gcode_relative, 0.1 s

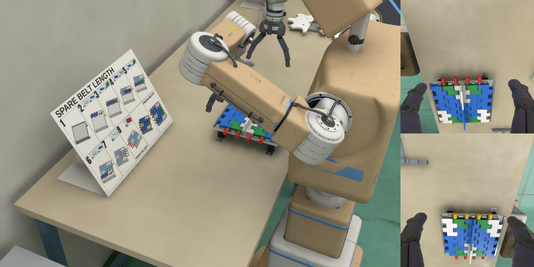R 340 -355 1048, -1 14 -99, -100 -3 1, 126, tips 0 -74 146, 0 74 147. L 324 18 1045, 0 -14 -99, 100 4 0, 126, tips 0 75 146, 0 -74 146. Base. Camera -89 1051 1830, 35 -71 -61, -89 -45 0

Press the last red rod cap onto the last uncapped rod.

M2
